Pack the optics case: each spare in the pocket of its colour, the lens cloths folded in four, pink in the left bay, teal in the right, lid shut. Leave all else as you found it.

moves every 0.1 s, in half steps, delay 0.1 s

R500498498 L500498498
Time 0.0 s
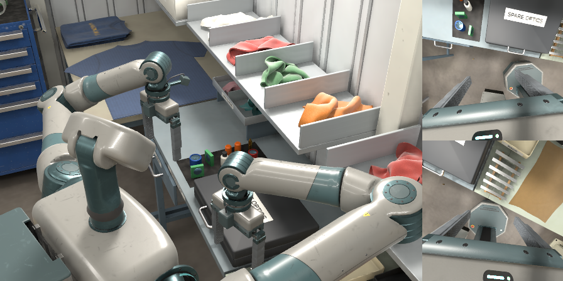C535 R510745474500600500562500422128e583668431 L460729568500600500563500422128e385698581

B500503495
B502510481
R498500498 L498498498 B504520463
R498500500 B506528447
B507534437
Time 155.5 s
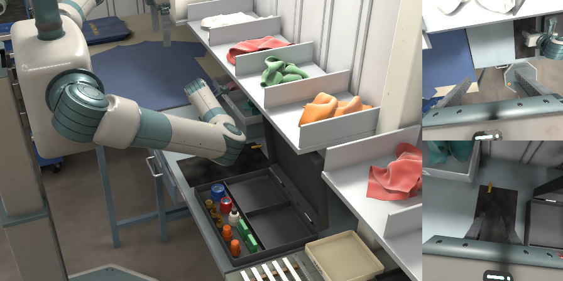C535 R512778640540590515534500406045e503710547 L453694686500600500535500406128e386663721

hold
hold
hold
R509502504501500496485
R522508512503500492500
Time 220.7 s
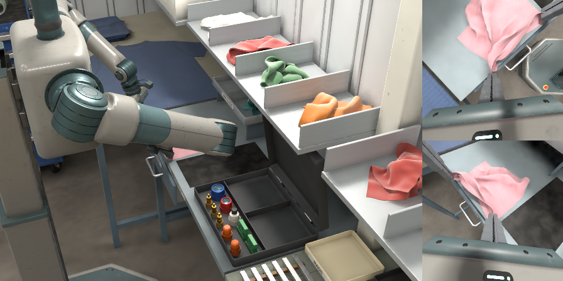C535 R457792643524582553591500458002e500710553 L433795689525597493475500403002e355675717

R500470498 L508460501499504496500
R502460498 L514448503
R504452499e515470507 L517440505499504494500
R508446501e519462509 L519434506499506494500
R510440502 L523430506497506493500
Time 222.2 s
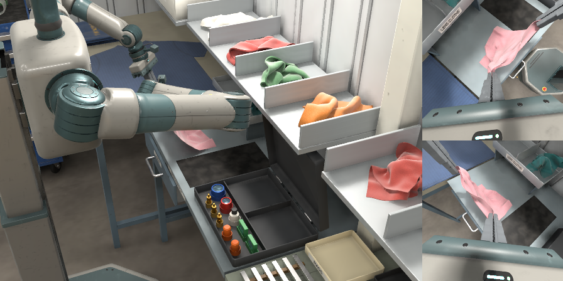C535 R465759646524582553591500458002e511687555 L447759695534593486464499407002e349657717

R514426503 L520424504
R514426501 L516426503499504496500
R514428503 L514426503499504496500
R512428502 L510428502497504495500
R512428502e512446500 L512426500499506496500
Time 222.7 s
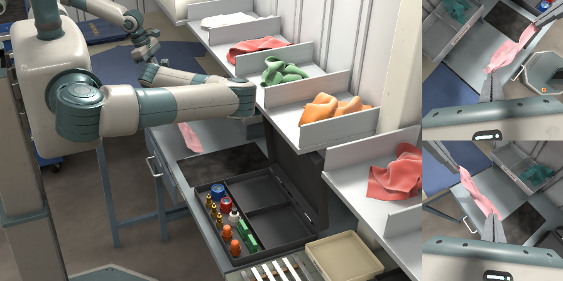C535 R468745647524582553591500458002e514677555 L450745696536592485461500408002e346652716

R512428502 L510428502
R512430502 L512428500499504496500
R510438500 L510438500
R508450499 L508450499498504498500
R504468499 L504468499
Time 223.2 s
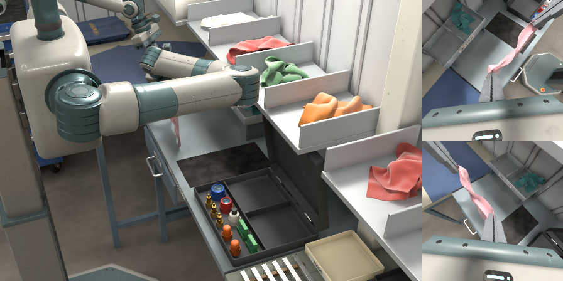C535 R470732648524582553591500458002e515668554 L453732697538591483459500409002e345649715

hold
hold
hold
hold
hold
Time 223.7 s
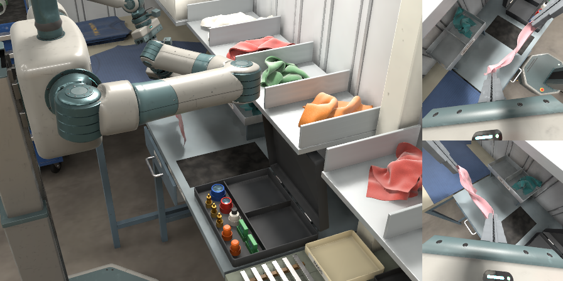C535 R471729648524582553591500458002e516667554 L453730697538591482458500409002e345649715

hold
L498498498
hold
hold
hold
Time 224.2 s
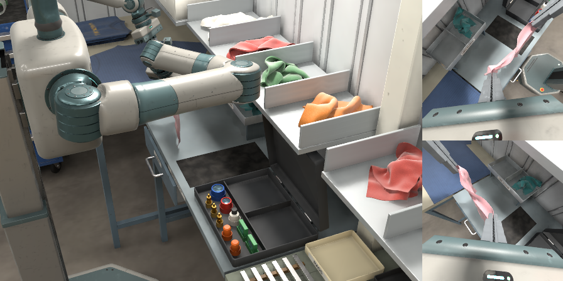C535 R471729648524582553591500458002e516667554 L453730697538591482458500409002e345649715

hold
hold
hold
hold
hold
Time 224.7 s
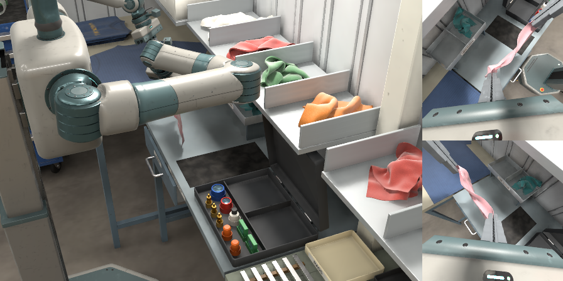C535 R471729648524582553591500458002e516667554 L453730697538591482458500409002e345649715

hold
hold
hold
hold
hold
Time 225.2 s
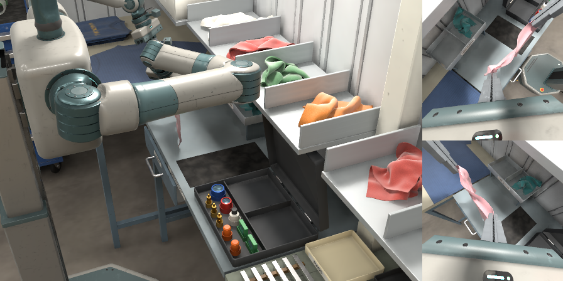C535 R471729648524582553591500458002e516667554 L453730697538591482458500409002e345649715

hold
hold
hold
hold
hold
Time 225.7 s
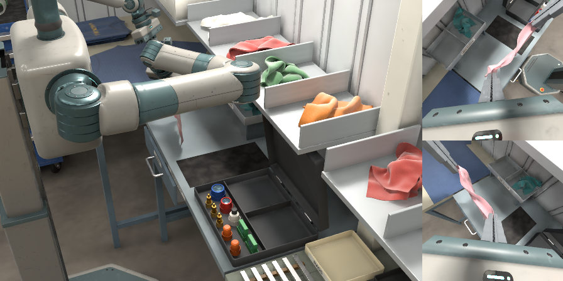C535 R471729648524582553591500458002e516667554 L453730697538591482458500409002e345649715

hold
hold
hold
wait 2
R502504498 L502504500500500498500
R506512501 L506512503
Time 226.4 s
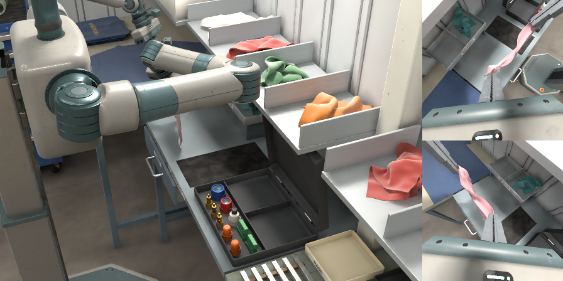C535 R471729648524582553591500458002e516667554 L453730697538591482458500409002e345649715

R511524504 L511524508498500498500
R515534507 L514532513499500496500
R521540510 L518538515
R523542510 L517540517499500496500
R524544511e501520492 L521542516499500496500
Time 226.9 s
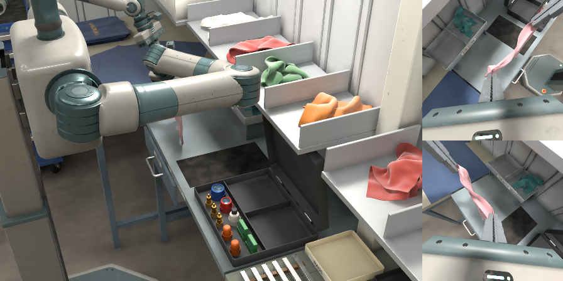C535 R473735649524582552591500458002e516671553 L456735699540590481458500409002e347652716

R528544511e499522494 L525542517
R532544512 L532544514499500496500
R536544513 L536544515
R538546513 L540544515
R540544515 L540544515501500496500
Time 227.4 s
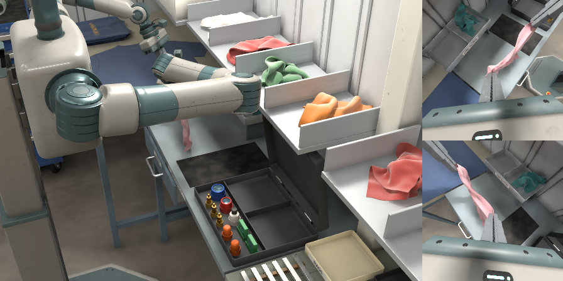C535 R479744652524582552591500458002e516676551 L461744703542589480458499409002e352660718

R540544515 L540544513
R540544513 L540546513499498496500
R541544511 L540546515
R541544511e497518495 L540544515e542544506
R540544513 L540544515500500498500
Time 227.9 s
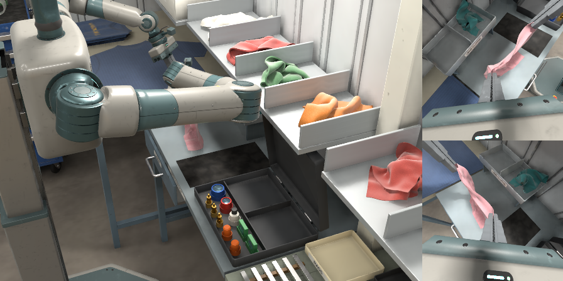C535 R487753655524582552591500458002e515681550 L469753706544588479458499409002e359669719

R540544513 L540542513501500496500
R540544513 L540544515
R540544513 L538544513
R534538512 L534538512500500498500
R527530509 L527528509
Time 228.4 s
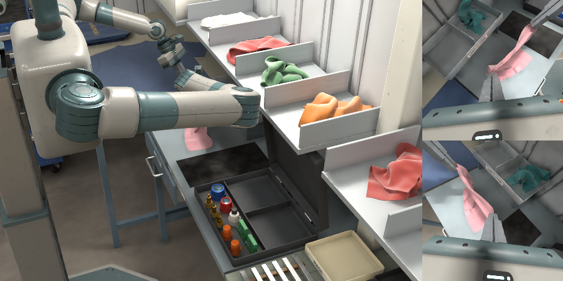C535 R495762658524582552591500458002e515685549 L477762709545587479458500409002e367677719

R515518505 L517516505
hold
hold
hold
hold
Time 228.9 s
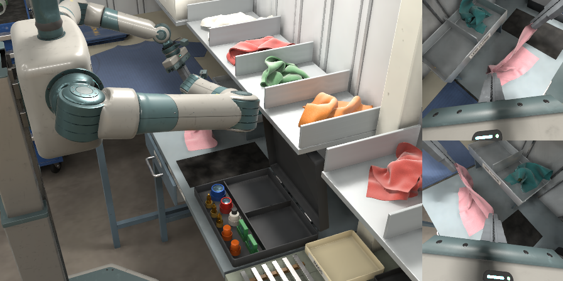C535 R498765660524582553591500458002e514686549 L480765711545587479458500409002e369679719

hold
hold
R500498498 L498498498
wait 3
R491486494500498500500 L491484494498502498500
R481470491500496500500 L483470491498506498500
R468450486500492500500e511468498 L470448486498510498500
R459432482502492500500e515458495 L459432482498514498500
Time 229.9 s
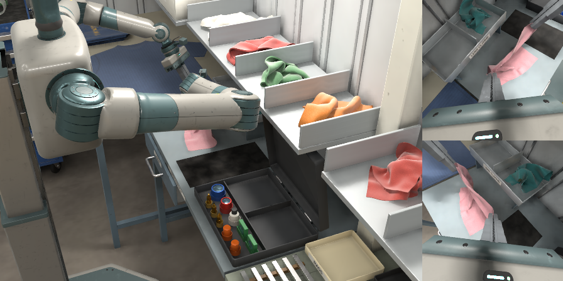C535 R496762659523582553591500459002e515685549 L478762710546586478456500410002e367677719

R453422479502490500500e515452497 L451422481499514496500
R449418478502490500500e515450497 L447418478497516495500
R447418476500488500500e513448498 L447418478497516495500
R447420476500488498500e513450496 L445418478497518495500
R445424476502486498500e511454496 L443422477495518495500
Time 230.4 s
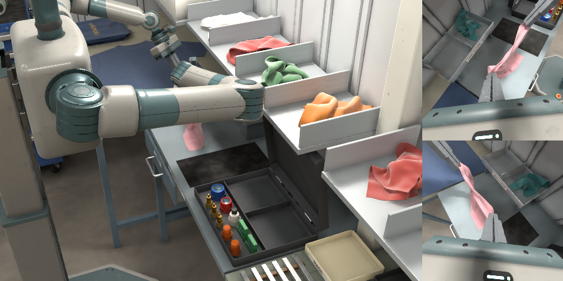C535 R487748655520581555594501466002e518675548 L469747707546585472448500415002e357665719

R443428475502484498500e509458498 L441428477495520495500
R440436475504482499500e509462494 L439436477493524493500
R436444472504480499500 L436444474492526490500
R434454472504480501500 L434452474492526490500
R434464472504482501500 L434462474492522490500
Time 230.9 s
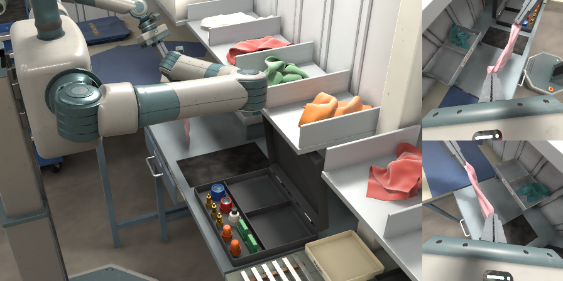C535 R476736651514579559597500476002e520668546 L457736703545581462436500423002e347653716

R436474474502486500500 L436472474495516495500
R440484475 L440482475497512495500
R443492475 L443492477
R445498478e487506524 L445498478
R445500478e487510524 L447500478
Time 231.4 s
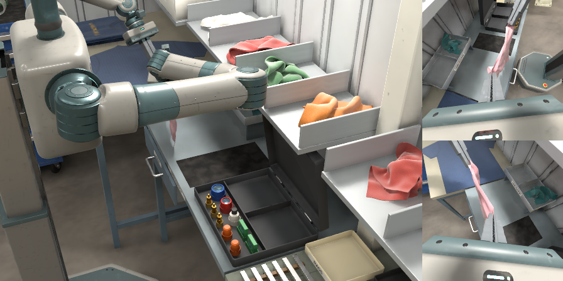C535 R465733647510579561598501482002e519668548 L446732698544579457430501429002e340643713

R447502478e487510524 L447502478
R455502480e488508522 L455502482
R464500483 L464500483
R478500488 L477498490
R487500494500498500500
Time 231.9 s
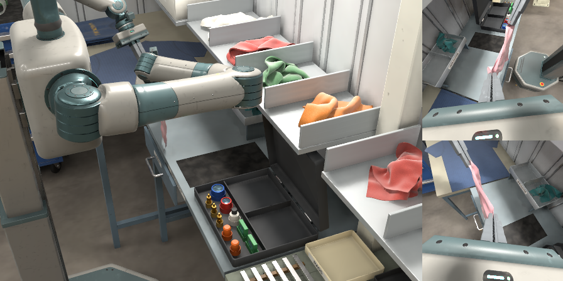C535 R457733644510579561598501482002e517670552 L438733695544579457430501429002e335638710

hold
L496498497
hold
hold
hold
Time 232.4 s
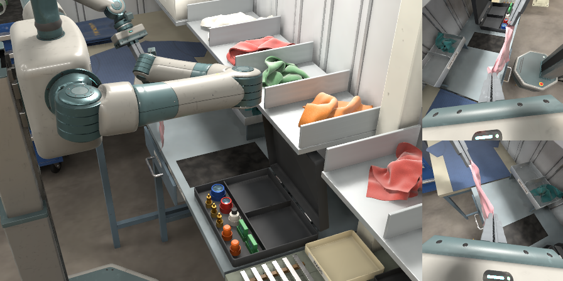C535 R456733643510579561599501483002e516670552 L437733695544579457430500429002e335637710

hold
hold
hold
hold
hold
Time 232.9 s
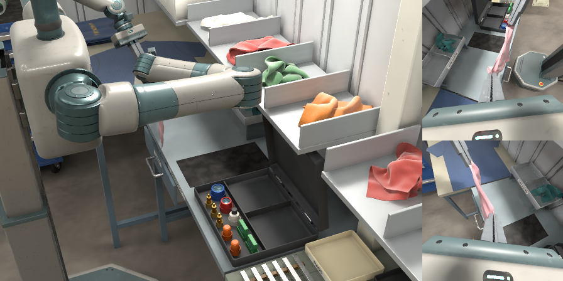C535 R456733643510579561599501483002e516670552 L437733695544579457430500429002e335637710

hold
hold
hold
hold
hold
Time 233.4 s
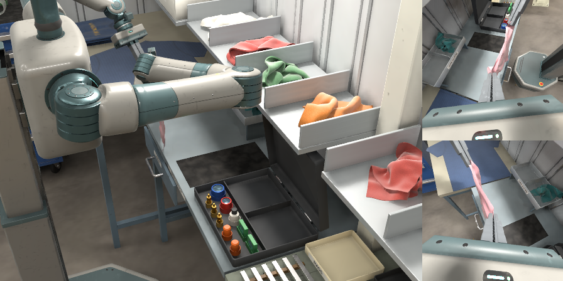C535 R456733643510579561599501483002e516670552 L437733695544579457430500429002e335637710

hold
hold
hold
hold
hold
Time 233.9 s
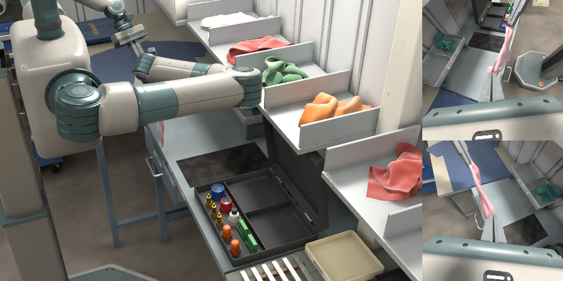C535 R456733643510579561599501483002e516670552 L437733695544579457430500429002e335637710

hold
hold
hold
hold
hold
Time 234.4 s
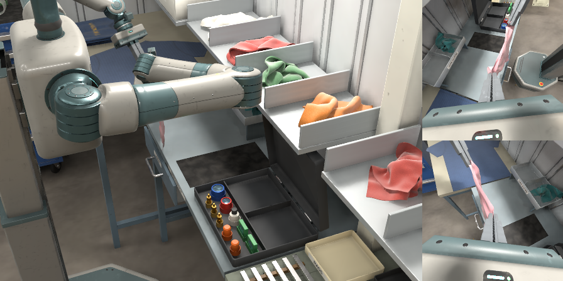C535 R456733643510579561599501483002e516670552 L437733695544579457430500429002e335637710

hold
hold
hold
hold
hold
